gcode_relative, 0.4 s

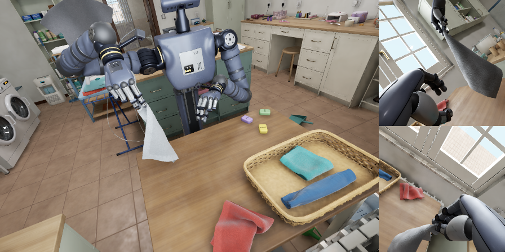R 512 -318 341, 9 9 -99, 100 -1 9, 0, tips 16 45 124, 28 51 126, 6 44 123, -10 43 56, -22 42 51. L 439 -97 163, 50 -50 -71, -50 50 -71, 36, tips 15 -21 124, 24 -72 125, 6 -72 125, -10 -40 66, -21 -39 60. Base. Camera 1017 -300 584, -78 19 -59, 34 93 -15

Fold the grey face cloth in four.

T2 G91 G1 X0.0 Y0.0 Z0.0 A0.0 B0.0 C0.0 S35.9
